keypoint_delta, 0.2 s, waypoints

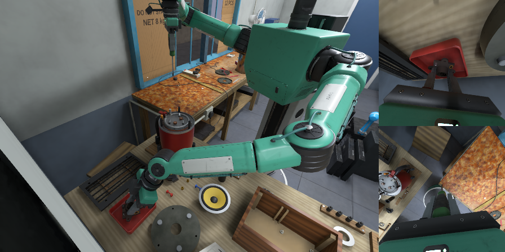R -77 200 876, 0 100 1, -22 0 97, 29. L -174 565 290, -54 82 -19, 33 0 -94, 28. Base. Camera 602, 2 61 79, 100 -4 0

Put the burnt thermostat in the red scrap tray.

R500500500494499528507500472 L499508503495500521512500467 B500500500
